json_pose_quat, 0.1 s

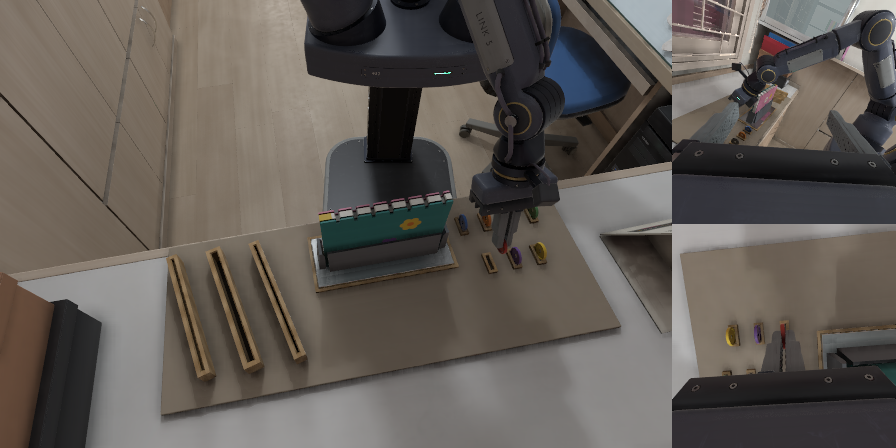R 556 124 95, 35 7 -93, 20 -98 0, 4. L 294 341 339, 48 -88 -7, -83 -47 31, 110. Camera 887 -114 684, -52 -5 -85, -3 100 -4
{"right": {"position": [0.556, 0.124, 0.095], "rotation": [0.018, -0.978, -0.101, -0.181], "gripper": 0.004}, "left": {"position": [0.294, 0.341, 0.339], "rotation": [0.436, 0.679, -0.271, 0.524], "gripper": 0.110}}

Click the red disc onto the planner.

{"right": {"position": [0.556, 0.117, 0.108], "rotation": [0.018, -0.978, -0.101, -0.182], "gripper": 0.000}, "left": {"rotation": [0.436, 0.679, -0.272, 0.525]}}
